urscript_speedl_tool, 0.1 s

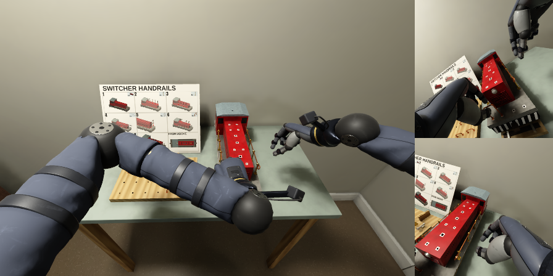R 220 397 405, -42 90 4, -2 -5 100, 4, tips 15 32 125, 16 60 125, 6 43 74, -10 40 66, -21 39 59. L 77 436 320, 1 92 38, 14 38 -92, 3, tips 15 -34 124, 16 -60 126, 6 -44 73, -10 -41 64, -22 -40 57. Base. Camera 1373, 0 65 76, 100 0 0

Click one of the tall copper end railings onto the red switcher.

speedl(in_tool([0.000, 0.000, 0.000, 0.00, 0.00, 0.00]), a=5) # right
rq_move(243) # right
set_thumb([0.000, 0.000, 0.000]) # right
set_index([0.000, 0.000, 0.000]) # right
set_middle([0.000, 0.000, 0.000]) # right
set_ring([0.000, 0.000, 0.000]) # right
set_little([0.000, 0.000, 0.000]) # right
speedl(in_tool([0.001, -0.002, -0.013, -0.26, -0.04, 0.00]), a=5) # left
rq_move(248) # left
set_thumb([0.000, 0.000, 0.000]) # left
set_index([0.000, 0.000, 0.000]) # left
set_middle([0.000, 0.000, 0.000]) # left
set_ring([0.000, 0.000, 0.000]) # left
set_little([0.000, 0.000, 0.000]) # left
set_base([0.000, 0.000, 0.00])
